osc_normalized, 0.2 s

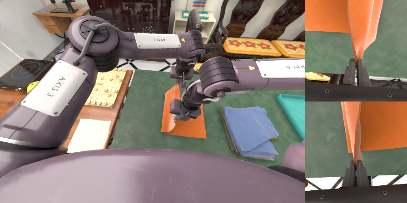R 325 -107 952, 2 14 -99, -14 -98 -14, 3. L 565 -139 952, 31 -8 -95, 15 99 -4, 4. Base. Head 2 58. Camera 125 0 1410, 53 2 -85, 4 -100 0

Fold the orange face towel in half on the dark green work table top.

[-0.007, -0.040, 0.001, 0.000, 0.000, 0.000, 0.92, 0.000, -0.035, 0.002, -0.008, -0.009, -0.001, 0.92, 0.000, 0.000, 0.000, 0.000, 0.000]
